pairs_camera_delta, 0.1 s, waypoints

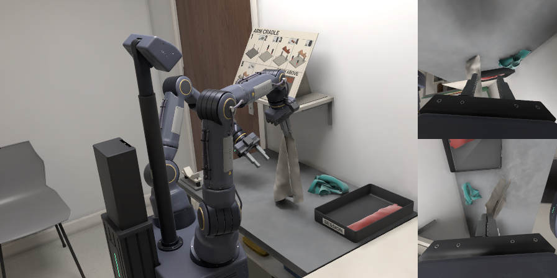R 280 -24 1647, 31 77 55, -76 55 -34, 2. L 220 93 1920, 64 70 -30, 76 -53 39, 43. Base. Camera 913, -11 -93 -35

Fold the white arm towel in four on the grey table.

R: position x=+2 y=-2 z=-5 rotation rx=+0.0 ry=+0.2 rz=+0.1 grip=+1 | L: position x=+0 y=+11 z=-28 rotation rx=-5.8 ry=-1.8 rz=+0.8 grip=+5 | base forward=+0 left=+0 turn_left=+0.0
